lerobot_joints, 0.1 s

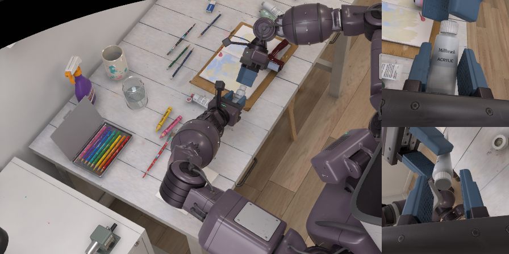R joints 79 88 -57 95 -35 63 152, 681 -299 193, -1 81 -59, 61 -46 -64, 36. L joints 126 27 -111 82 -123 -20 45, 677 -237 169, 0 -94 -33, -100 0 0, 35. Torso joints 130. Camera 46 740 1683, 38 -44 -81, -84 -53 -10
{"right_j1.pos": 78.7, "right_j2.pos": 87.6, "right_j3.pos": -57.3, "right_j4.pos": 95.4, "right_j5.pos": -34.6, "right_j6.pos": 62.7, "right_j7.pos": 152.2, "right_grip.pos": 38, "left_j1.pos": 126.3, "left_j2.pos": 26.8, "left_j3.pos": -111.4, "left_j4.pos": 81.8, "left_j5.pos": -123.4, "left_j6.pos": -19.7, "left_j7.pos": 44.8, "left_grip.pos": 37, "t1.pos": 129.8}

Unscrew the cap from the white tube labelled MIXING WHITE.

{"right_j1.pos": 79.2, "right_j2.pos": 86.5, "right_j3.pos": -57.8, "right_j4.pos": 96.1, "right_j5.pos": -35.7, "right_j6.pos": 62.0, "right_j7.pos": 153.4, "right_grip.pos": 33, "left_j1.pos": 126.3, "left_j2.pos": 26.8, "left_j3.pos": -111.4, "left_j4.pos": 81.9, "left_j5.pos": -123.4, "left_j6.pos": -19.6, "left_j7.pos": 44.8, "left_grip.pos": 32, "t1.pos": 129.7}
